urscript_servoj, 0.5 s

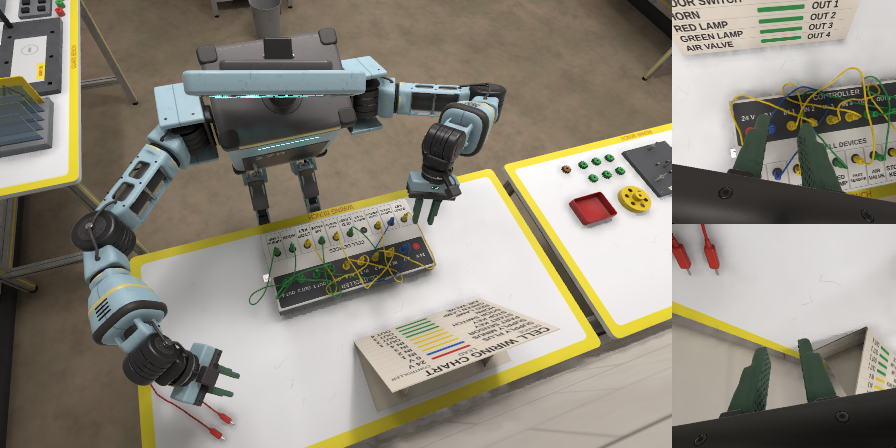R joints 116 45 -81 66 -73 66 -41, 690 -284 163, 33 48 -81, -84 53 -2, 28. L joints 136 65 -81 123 -86 87 -140, 474 266 282, 40 -15 -90, -35 -94 0, 28. Torso joints 385. Base. Camera 795 -128 1056, -42 20 -88, 31 95 7
servoj([2.0187, 0.7812, -1.4219, 1.1501, -1.2723, 1.1551, -0.7148]) # right
rq_move(191) # right
servoj([2.3777, 1.1296, -1.4084, 2.1424, -1.4961, 1.5222, -2.4519]) # left
rq_move(191) # left
set_torso([0.385])
set_base([0.000, 0.000, 0.0000])

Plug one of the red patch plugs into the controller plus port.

servoj([1.8232, 0.8822, -1.3354, 1.1480, -1.2058, 0.8565, -0.7635]) # right
set_base([0.000, 0.000, -0.0001])
